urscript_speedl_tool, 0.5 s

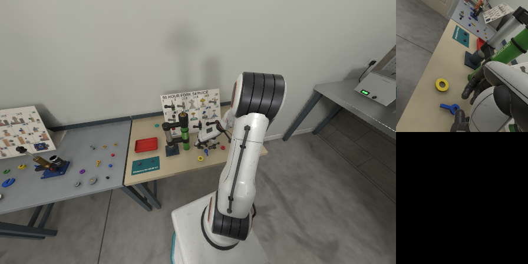R 53 732 517, 0 100 1, -100 0 1, 14, tips 24 42 155, 24 92 157, 9 61 105, -14 57 93, -30 56 84. Base. Head -23 48. Camera 1521, 0 74 67, 100 0 0

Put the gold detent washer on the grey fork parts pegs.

speedl(in_tool([-0.006, 0.021, -0.224, 0.00, 0.00, -0.02]), a=5)
rq_move(229)
set_thumb([0.000, 0.000, 0.000])
set_index([0.000, 0.000, 0.000])
set_middle([0.000, 0.000, 0.000])
set_ring([0.000, 0.000, 0.000])
set_little([0.000, 0.000, 0.000])
set_base([0.000, 0.000, 0.000])
set_head([0.00, 0.00])
